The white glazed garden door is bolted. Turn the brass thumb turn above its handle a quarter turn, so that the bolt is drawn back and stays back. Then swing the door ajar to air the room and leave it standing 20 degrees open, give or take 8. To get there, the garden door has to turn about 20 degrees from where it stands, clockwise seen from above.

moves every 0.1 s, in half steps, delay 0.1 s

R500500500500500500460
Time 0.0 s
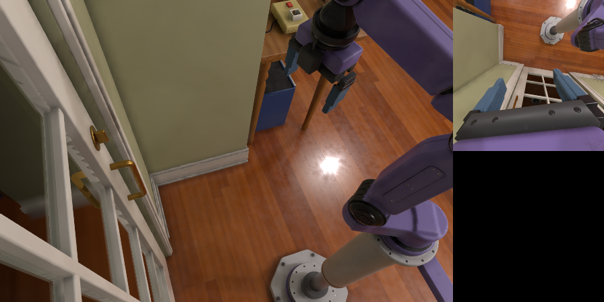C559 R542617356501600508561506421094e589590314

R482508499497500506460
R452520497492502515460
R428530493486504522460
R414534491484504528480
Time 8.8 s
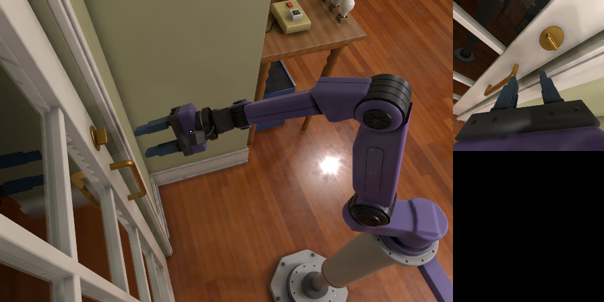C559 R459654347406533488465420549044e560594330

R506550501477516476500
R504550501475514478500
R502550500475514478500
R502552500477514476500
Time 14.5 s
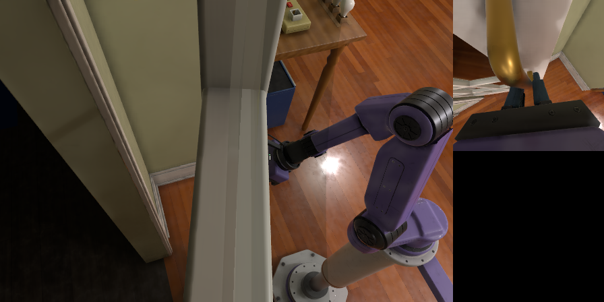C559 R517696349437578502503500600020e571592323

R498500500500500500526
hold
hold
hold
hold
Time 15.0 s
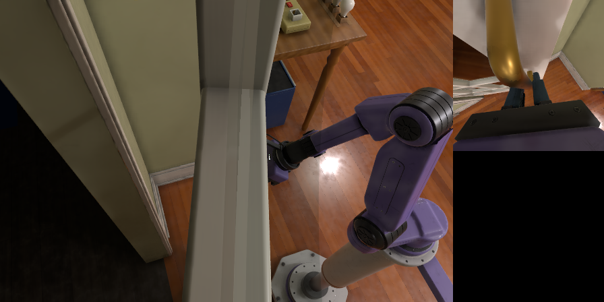C559 R516696349437578502503500600029e571592323

R500500500
R508500499502500500540
R531500499502500500540
R551500500500500500518
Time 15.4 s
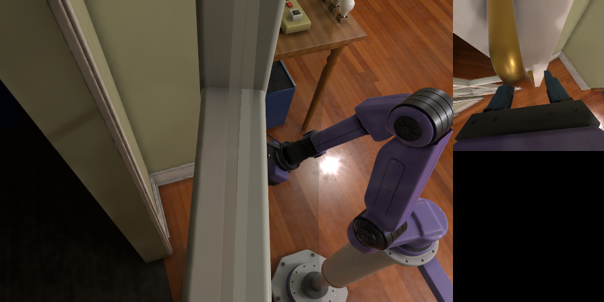C559 R517696349437578502503500600076e572592322

R565500498
R571500497
R571502497
R567502498
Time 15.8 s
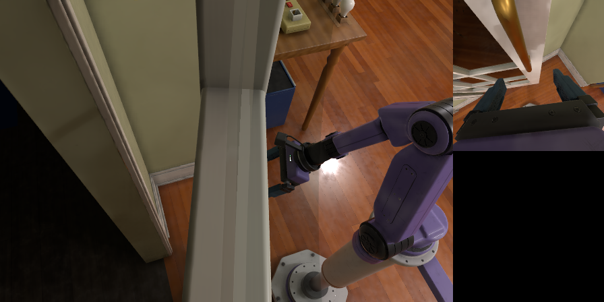C559 R531696349437578502503500600094e578592318

R557502499
R541500498
R521500497
R506502499
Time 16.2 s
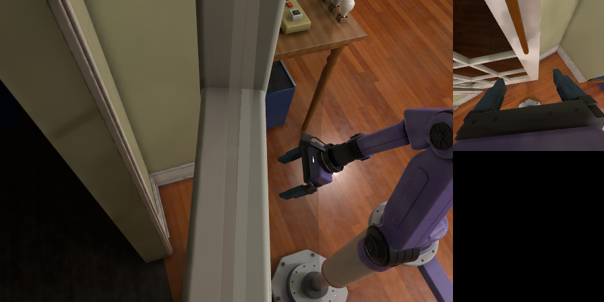C559 R543696348437578502503500600094e584592316

hold
hold
hold
hold
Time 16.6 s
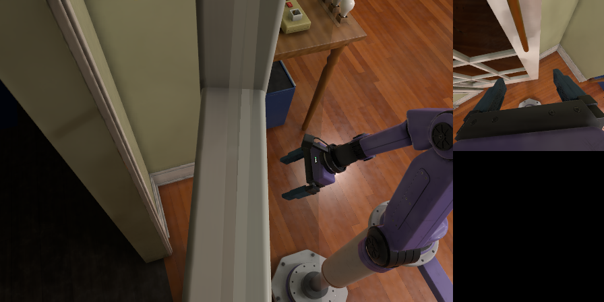C559 R544696348437578502503500600094e585592316

hold
hold
hold
hold
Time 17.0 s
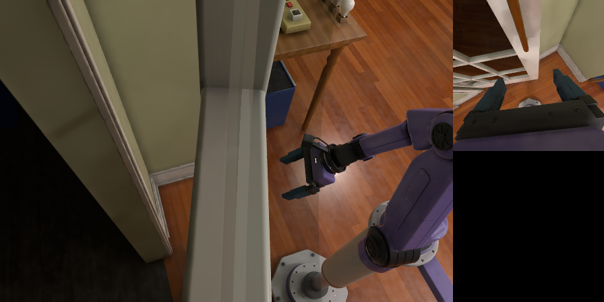C559 R544696348437578502503500600094e585592316

hold
hold
hold
hold
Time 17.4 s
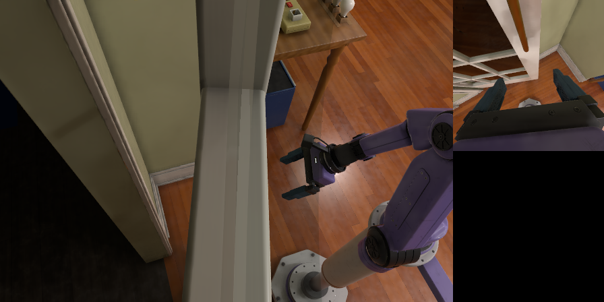C559 R544696348437578502503500600094e584592316

done
